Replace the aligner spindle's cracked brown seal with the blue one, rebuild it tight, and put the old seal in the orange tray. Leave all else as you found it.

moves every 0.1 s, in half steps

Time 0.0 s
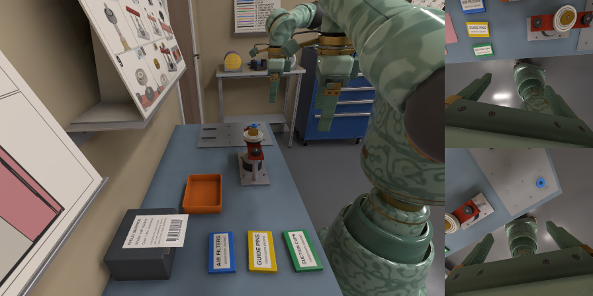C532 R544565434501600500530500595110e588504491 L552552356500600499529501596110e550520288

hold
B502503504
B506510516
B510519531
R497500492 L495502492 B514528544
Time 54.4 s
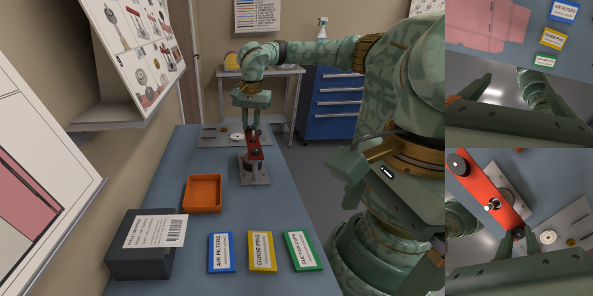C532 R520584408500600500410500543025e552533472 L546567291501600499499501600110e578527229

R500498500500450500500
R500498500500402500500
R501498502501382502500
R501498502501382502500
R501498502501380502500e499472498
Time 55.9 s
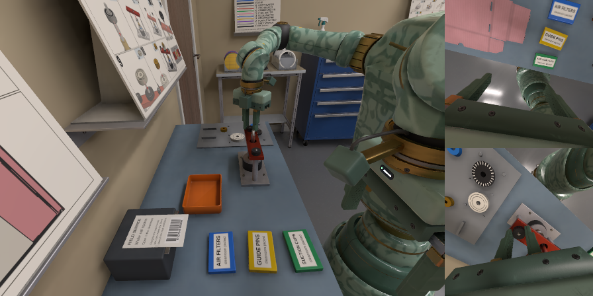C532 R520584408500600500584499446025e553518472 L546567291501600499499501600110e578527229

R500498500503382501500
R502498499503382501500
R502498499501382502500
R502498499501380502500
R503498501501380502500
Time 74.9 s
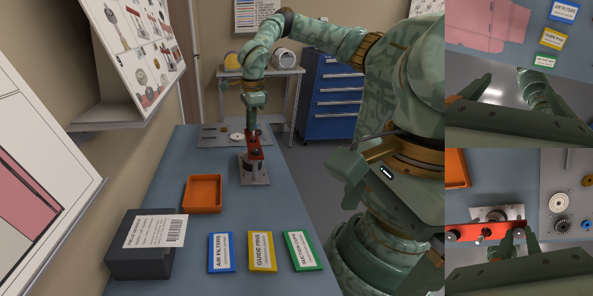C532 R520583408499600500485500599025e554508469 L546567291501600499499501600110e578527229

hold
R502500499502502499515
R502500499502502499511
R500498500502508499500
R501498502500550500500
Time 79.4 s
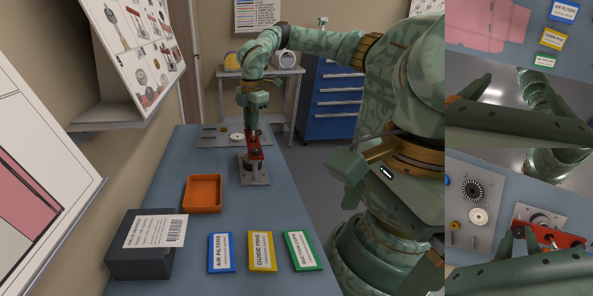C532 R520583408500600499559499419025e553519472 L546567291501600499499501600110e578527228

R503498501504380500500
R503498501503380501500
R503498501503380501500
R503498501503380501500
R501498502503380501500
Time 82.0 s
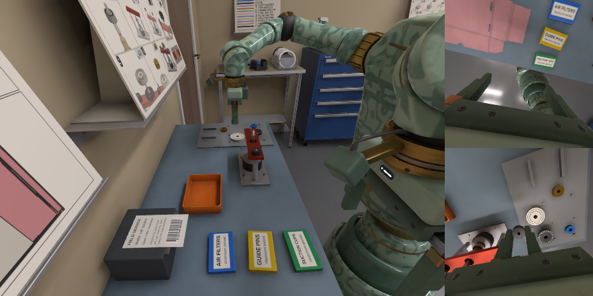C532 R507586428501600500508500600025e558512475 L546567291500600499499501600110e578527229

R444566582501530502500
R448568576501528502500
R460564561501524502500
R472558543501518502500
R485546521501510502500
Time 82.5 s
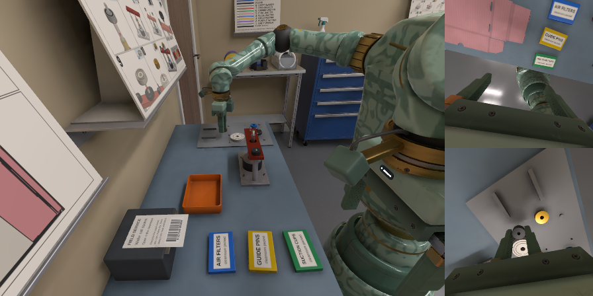C532 R496603444501600500529500596025e556522476 L546567291500600499499501600110e578527229

R496536506501504502500
R499526498
R501516497
R502508499
R500504500
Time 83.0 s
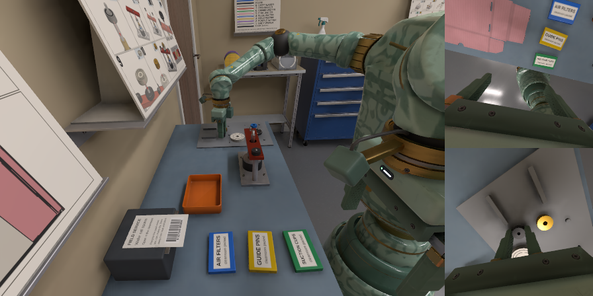C532 R496608444500600500530500595025e555525475 L546567291501600499499501600110e578527229

hold
hold
hold
R502500499500500500514
R502498499500500500511
R502492499
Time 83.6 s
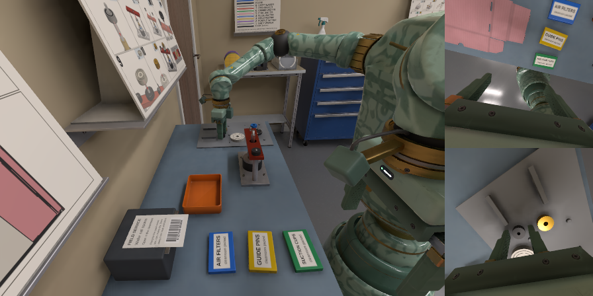C532 R496609444500600500530500595036e555525475 L546567291501600499499501600110e578527229

R501486502
R501480502
R502472499498504501500
R505466491498528501500
R506462483500556500500
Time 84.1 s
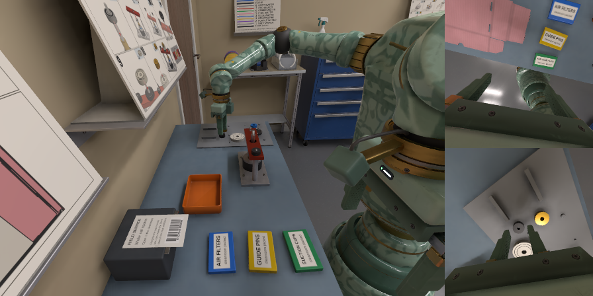C532 R496603444500600500538500593036e556523476 L546567291501600499499501600110e578527229

R510456470500582500500e501478497
R515452457499600498500e500476496
R520452447497612499500e498482494
R520454443498616501500e494486491
R521456440500616500500e494484490
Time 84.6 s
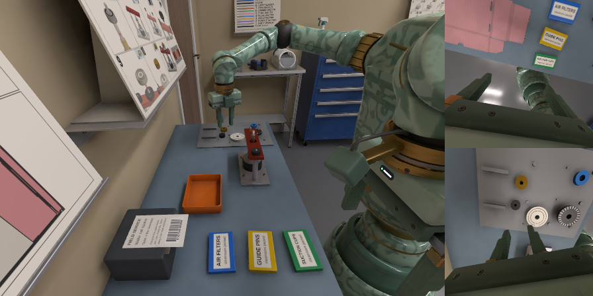C532 R500591432500600500597500526036e556518475 L546567291501600499499501600110e578527229

R523458439499618498500e487488484
R523460437497618499500e487490484
R523462437498618501500
R523464437498616501500
R524468435497616499500
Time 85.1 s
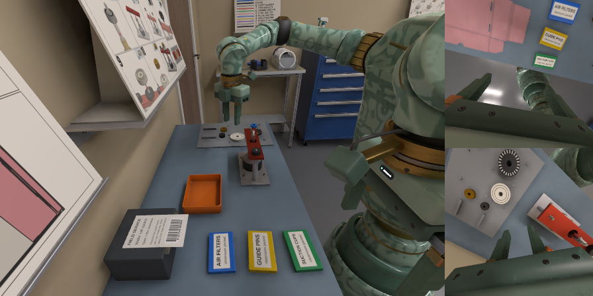C532 R506580415499600500568500427036e552515470 L546567291501600499499501600110e578527229

R524470435497618499500
R523470433500618500500
R523472433500616500500
R525474432497616499500
R525478432497618499500
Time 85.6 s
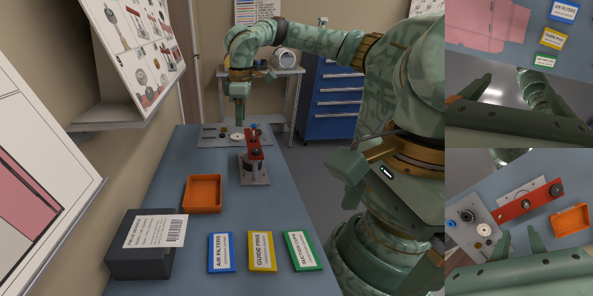C532 R511572397500600500467500406036e546515461 L546567291501600499499501600110e578527229

R526482430499618498500
R525488428500616500500
R523496428498616501500
R523512433498618501500
R522528442498614501500
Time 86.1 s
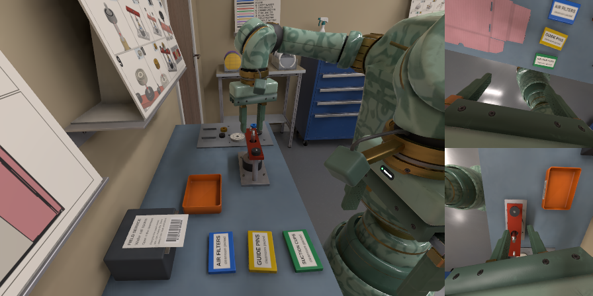C532 R518571379499600500401500486036e538519448 L546567291501600499499501600110e578527229

R514538460497598499500
R507542480497578499500
R504542494500546500500
R504536499e499518498
R502526499
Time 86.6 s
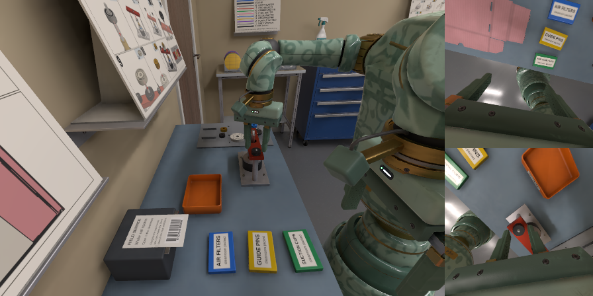C532 R520581373500600500410500543036e536529443 L546567291501600499499501600110e578527229

R500516500
hold
R499502503500500500464
hold
hold
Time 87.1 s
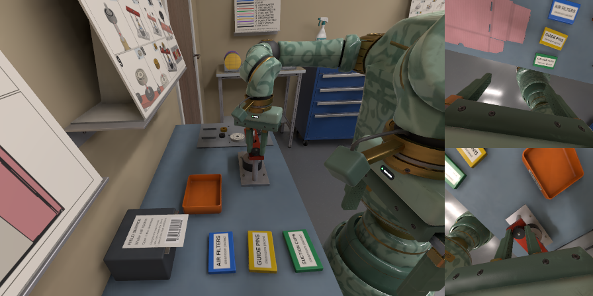C532 R520584373500600500409500542025e536530443 L546567291501600499499501600110e578527229

hold
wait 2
R500500500500452500500
R500500500500402500500
R500500500501380502500
R498500501501380502500
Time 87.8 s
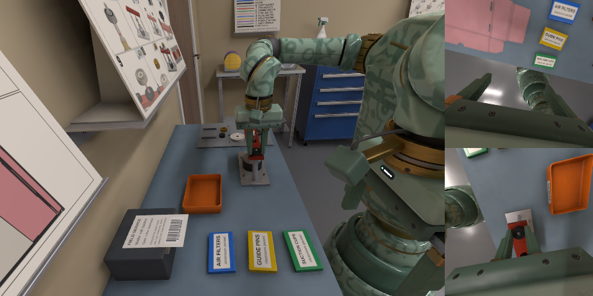C532 R520584373500600500401500487025e536526443 L546567291500600499499501600110e578527229

R498500501501380502500
R498500501501382502500
R498500501501382502500
R498498501501380502500
R498498501501380502500
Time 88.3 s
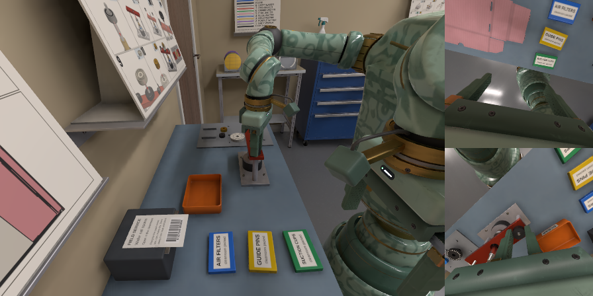C532 R520584373501600500468500405025e536520443 L546567291501600499499501600110e578527229

R498498501501382502500
R498498501501382502500
R500498500501382502500
R500498500501380502500
R500498500501380502500
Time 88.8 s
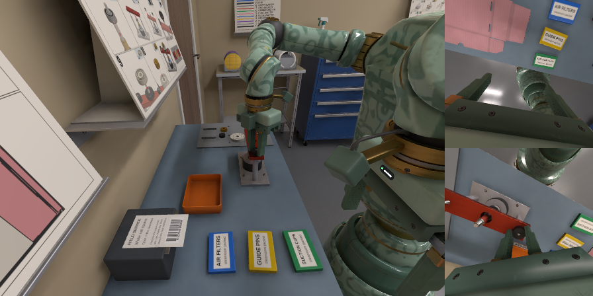C532 R520583373501600500570499428025e537514442 L546567291501600499499501600110e578527229

R500498500501382502500
R500498500501382502500
R500498500501382502500
R500498500501380502500
R500498500501380502500
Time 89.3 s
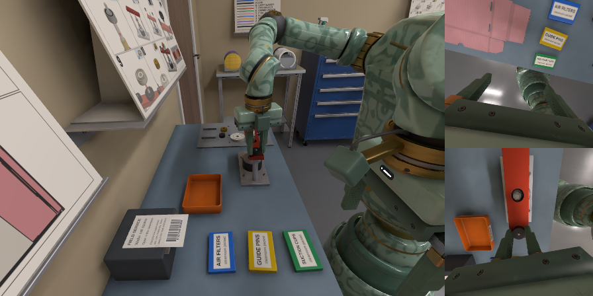C532 R520583373501600500595499530025e538510441 L546567291501600499499501600110e578527229

R500498500501382502500
R500498500501382502500
R500498500501380502500
R500498500501380502500
R502498499501390502500
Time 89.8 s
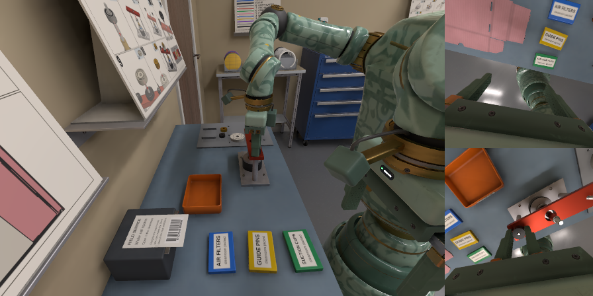C532 R520583373500600500516500599025e538507439 L546567291501600499499501600110e578527229

R502498499501430502500
hold
R501498502500496500500
hold
hold
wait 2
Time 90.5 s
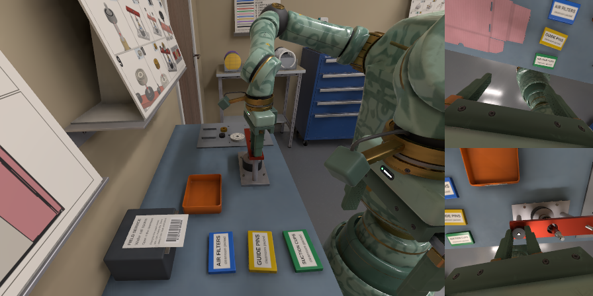C532 R520583373500600500485500599025e539506439 L546567291501600499499501600110e578527228

R502498499500500500515
R503498501500500500511
hold
R500500500
R500500500500528500500
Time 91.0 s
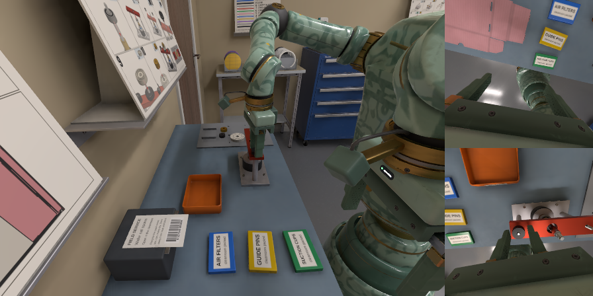C532 R520583373500600500487500599036e539506439 L546567291501600499499501600110e578527229

R500500500500574500500
R500498500500608500500
R502498499498618501500
R503500501498620501500
R501500502498620501500
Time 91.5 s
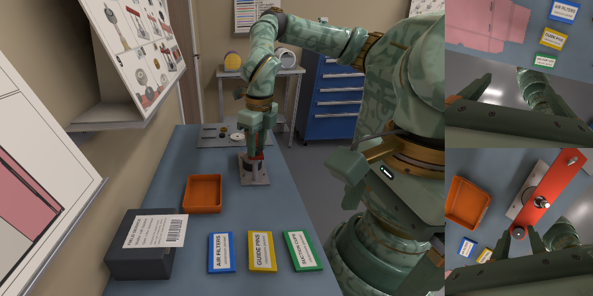C532 R520583373500600500577500564036e538509440 L546567291501600499499501600110e578527229

R500500500498622501500
R502500499500622500500
R502500499500620500500
R500498500498620501500
R501500502498620501500
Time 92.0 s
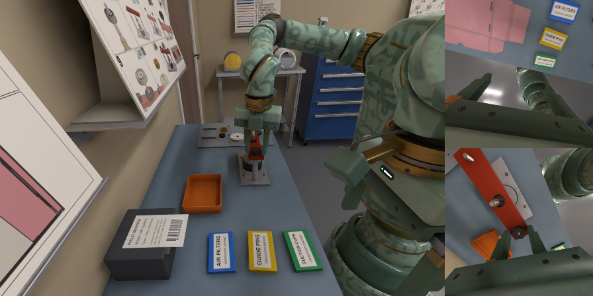C532 R520583373500600500591500458036e537512441 L546567291501600499499501600110e578527229

R503500501498620501500
R502500499500620500500
R502498499500620500500
R500498500500620500500
R500500500498620501500
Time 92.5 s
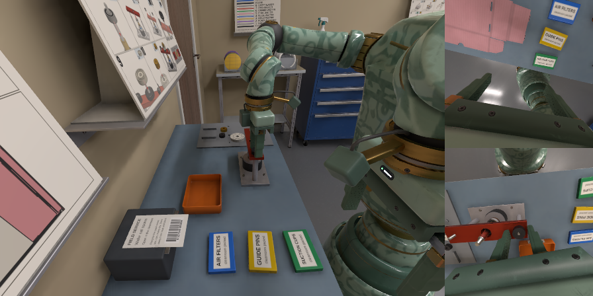C532 R520583373500600500503500400036e537517442 L546567291501600499499501600110e578527229

R500500500498620501500
R503500501500620500500
R502500499500620500500
R500500500500620500500
R500498500500620500500
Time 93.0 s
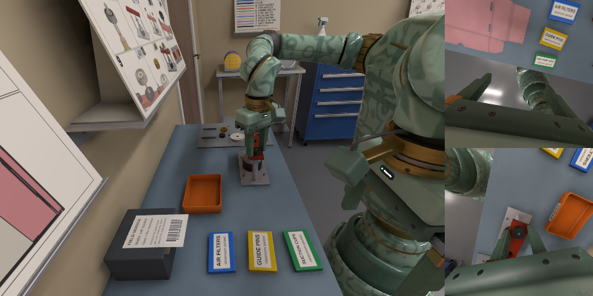C532 R520583373500600500411500454036e536523443 L546567291501600499499501600110e578527229

R503498501500620500500
R503500501498620501500
R500500500498620501500
R500500500500594500484
R502500499500546500500
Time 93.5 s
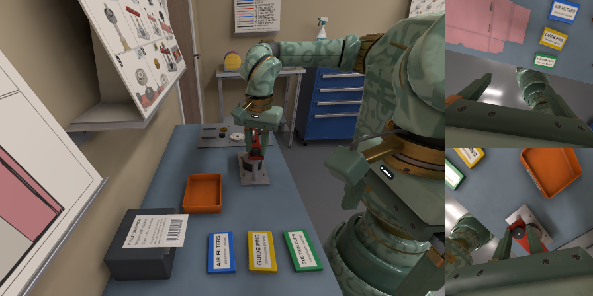C532 R520583373500600500412500548025e536530443 L546567291501600499499501600110e578527229

hold
hold
R500500500500472500500
R500500500500426500493
R500500500500392500504
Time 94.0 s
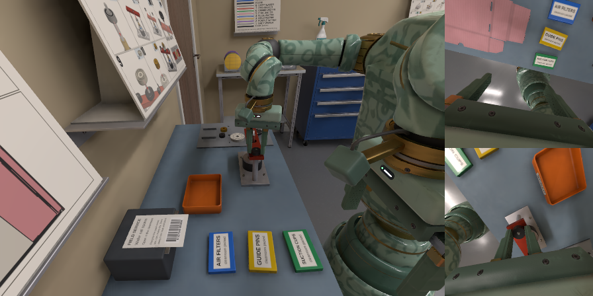C532 R520583373500600500401500515025e536529443 L546567291500600499499501600110e578527229

R500498500502380499500
R502498499502380499500
R502500499503380501500
R502498499501380502500
R502498499500380500500
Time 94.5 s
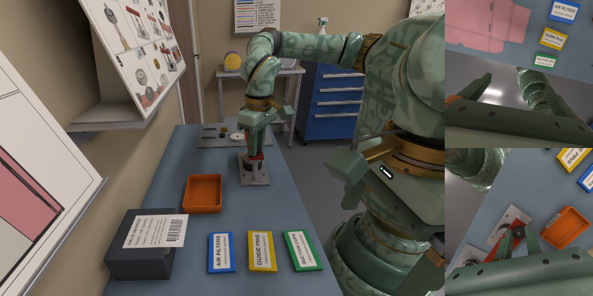C532 R520583373500600500443500418025e536522443 L546567291501600499499501600110e578527229

R502498499502380499500
R502498499502380499500
R502498499502380499500
R503498501502380499500
R503498501501380502500
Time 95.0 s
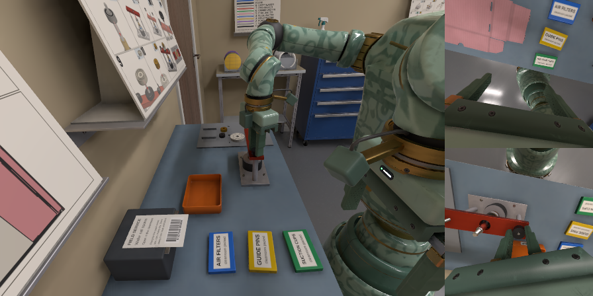C532 R520583373500600500549500413025e537516442 L546567291501600499499501600110e578527229

R503498501503380501500
R503498501503378501500
R503498501502380499500
R503498501502380499500
R503498501503380501500
